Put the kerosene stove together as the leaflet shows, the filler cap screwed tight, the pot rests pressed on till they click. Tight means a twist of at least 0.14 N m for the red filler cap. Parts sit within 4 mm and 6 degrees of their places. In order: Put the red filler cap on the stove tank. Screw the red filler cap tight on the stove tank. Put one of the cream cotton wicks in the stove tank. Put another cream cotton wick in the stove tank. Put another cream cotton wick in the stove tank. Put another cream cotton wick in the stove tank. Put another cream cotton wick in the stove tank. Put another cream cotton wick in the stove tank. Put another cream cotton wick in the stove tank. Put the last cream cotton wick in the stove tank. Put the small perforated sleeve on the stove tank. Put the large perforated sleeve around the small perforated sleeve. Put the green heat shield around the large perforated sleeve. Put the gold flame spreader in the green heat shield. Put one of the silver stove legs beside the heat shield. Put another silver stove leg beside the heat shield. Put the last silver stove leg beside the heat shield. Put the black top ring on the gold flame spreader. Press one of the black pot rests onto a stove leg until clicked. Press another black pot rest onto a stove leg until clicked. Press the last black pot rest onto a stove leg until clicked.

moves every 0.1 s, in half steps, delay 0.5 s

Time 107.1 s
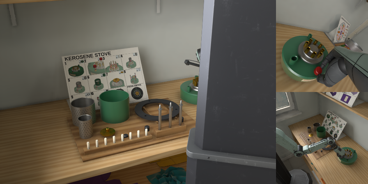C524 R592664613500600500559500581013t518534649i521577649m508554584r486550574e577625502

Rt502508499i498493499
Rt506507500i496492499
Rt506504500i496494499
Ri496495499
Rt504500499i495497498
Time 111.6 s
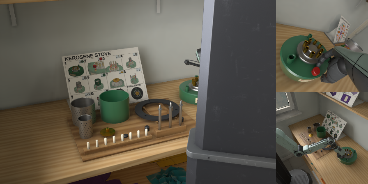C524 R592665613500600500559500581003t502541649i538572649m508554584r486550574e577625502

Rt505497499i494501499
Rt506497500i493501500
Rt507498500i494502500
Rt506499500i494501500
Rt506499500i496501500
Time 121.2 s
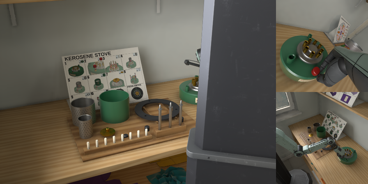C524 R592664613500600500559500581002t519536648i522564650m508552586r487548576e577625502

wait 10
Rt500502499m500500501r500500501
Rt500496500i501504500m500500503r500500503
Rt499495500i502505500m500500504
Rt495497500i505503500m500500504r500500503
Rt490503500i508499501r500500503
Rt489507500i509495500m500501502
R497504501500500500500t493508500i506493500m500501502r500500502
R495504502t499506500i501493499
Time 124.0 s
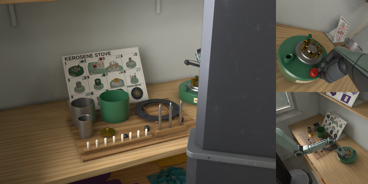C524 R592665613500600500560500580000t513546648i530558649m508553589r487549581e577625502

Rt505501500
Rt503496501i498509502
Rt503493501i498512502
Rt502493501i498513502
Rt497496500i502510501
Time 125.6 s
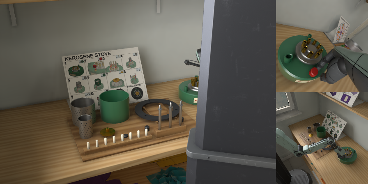C524 R592665613500600500560500580000t507543648i534560650m508553590r487549582e577625502

Rt504498500i497502500
Rt505499499i497503500
Rt506500499i497504500
hold
Rt505501500
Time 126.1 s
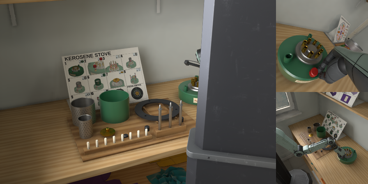C524 R592665613500600500559500580000t514545648i528555648m508553590r487549582e577625502

Rt504499500i498507501
Rt504494501i498512502
Rt504492501i498514502
hold
Rt500497500
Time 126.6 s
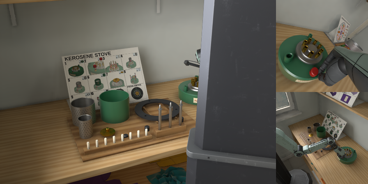C524 R592665613500600500559500580000t515541647i524553647m508553590r487549582e577625502

Rt499499500i500504501
Ri501503501
Rt500501500i500501500
Rt501504500i498506501r500500499
Rt501505500i498506501m500499499r500499498
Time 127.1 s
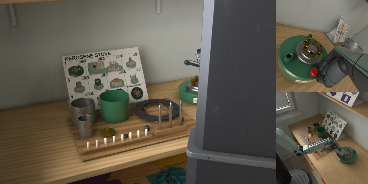C524 R592665613500600500559500580006t519534648i522564648m508553590r487549582e577625502

Rt501503501i498511502
Rt501497501i498515502
Rt500493500i497519501
Rt500492500i497520501
Ri498516500
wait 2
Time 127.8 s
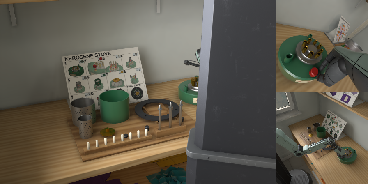C524 R592665613500600500559500580005t519537649i522570649m508552589r487548580e577625502

R500492500i499502500
R500472500i500500501
R502460501i500494501
R500464500i501492500
R500476500i501493500
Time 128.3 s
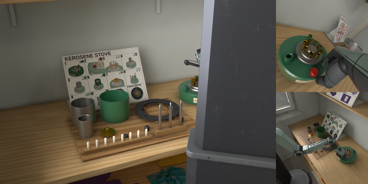C524 R592665613500600500559500580023t519529649i519591649m508552589r487548580e577625502

hold
Ri500498500
R500500500
hold
Rt500498500i500502500m499500501
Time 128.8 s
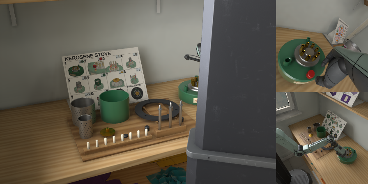C524 R592657613500600500559500580021t519528649i519586650m508552589r487548580e577624503

Rt500489502i500513502m499502515
Rt500474502i503523502m498514540
Rt501470500i507530500m498549555
Rt501471496i509526497m500563540
Ri508516497m502554517
Rt500491498m502529502
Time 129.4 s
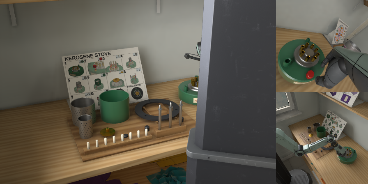C524 R592657613500600500559500580022t519527649i520586650m508552590r487548580e577624504

hold
hold
R500500500500496500500t500504501
R500500500500472500500t500508502i500496501m500496500
R500500500500446500500t500511501i500493501m500493500
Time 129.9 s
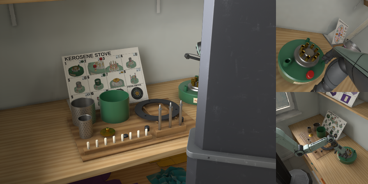C524 R592657613500600500559500580113t520488648i530623650m507619651r487548580e577624504

R503500499500434500500t500511500i500491500m500490500
R503498499502432501500t500510500i500490500m500490500
R500500500501432503500t499509500i500490500m500489500
R497500501499432502500t500510500i501489500m500489500
R498500499499432502500t500510500i501489500m500489500
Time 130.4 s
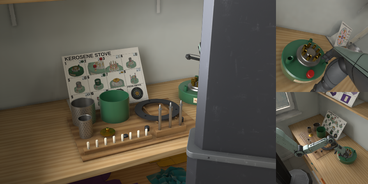C524 R592657613500600500547500588110t520493649i531622650m508623650r487548580e578625503

R498500499501432503500t500510500i501490500m500490500
R498500499499430502500t500509500i502490500m500490500
R500498500500426500500t500508500i501490500m500490500
R502498501500424500500t500508500i500490500m500489500
R502500501499424502500t500509500i500490500m500489500
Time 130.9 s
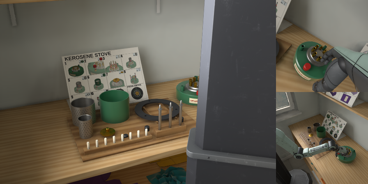C524 R592657613501600500484500599076t520510649i530605650m508606650r487548580e585624503

R502500501499424502500t500509500i500494500m500495500
R502500501500428500500t500503500i500494500m500495500
R502498501498432499500t500503500
R500498500498438499500t500505499i500496499m500496499
R500498500500448500500t500502500i500499500m501499500
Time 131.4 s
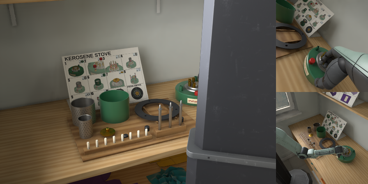C524 R592657613501600500424500565046t519523649i531589650m508588650r487548580e593617514

R501500498500454500500
R498500499498460499500t500499500
R484508502498478499500
R474516505
R472522504
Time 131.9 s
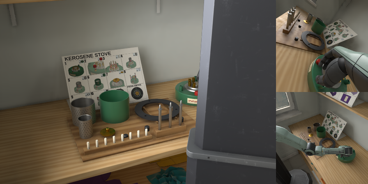C524 R592657613500600501400500506030t520532649i531580650m508581650r487548580e599600532

R478524502
R488524502
R497522501t500501500i500501500m499500500
R498522499t500504500i500498501m500498501
Rt500505500i500498501m500498501
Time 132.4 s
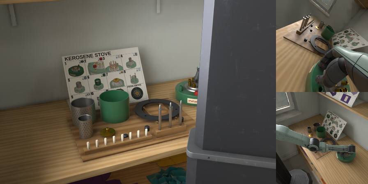C524 R588659614500600500401500483031t519531649i531581650m509582650r487548580e598588542

Rt500505500i500499501m500498501
Rt500505500i500497501m500498502
R499508497t500505500
Rt500505500i501496500m500498501
Rt500505500i500495500m501497501
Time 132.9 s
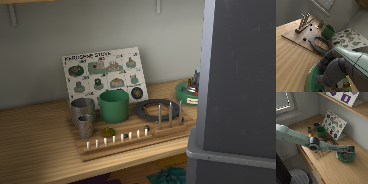C524 R586662614499600500401499483022t520533649i530573649m508576648r487548580e597586543

Rt500505500i500495500m501497501
Rt500505500i500495500m500497501
Rt500505500i500496500m500495500
Rt500505500m500494500
hold
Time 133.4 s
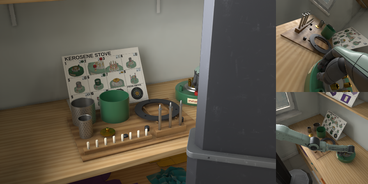C524 R585663614499600500401499484008t520541649i531568650m508570649r487548580e597586543

Rt500504499i500497499m500498499
Rt500509497i499495498m500497498r500501497
Rt501514495i498493497m500495497r500500496
Rt502519492i497491496m499493496
Rt502518493r500500497
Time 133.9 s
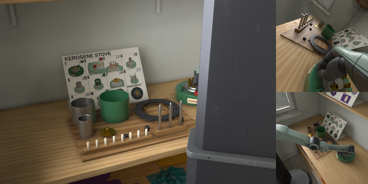C524 R585663614499600500401499484000t520548649i531563650m508564650r487548580e597586543

R503488499r500500497
R502468501m500494497r500500497
R486466497500494500500t502511495i499495497m500498498r500500499
R463478489500486500500t501496499i501509501m501509500r500500503
R455490488500484500500t500481501i501515501m500514501r500500506
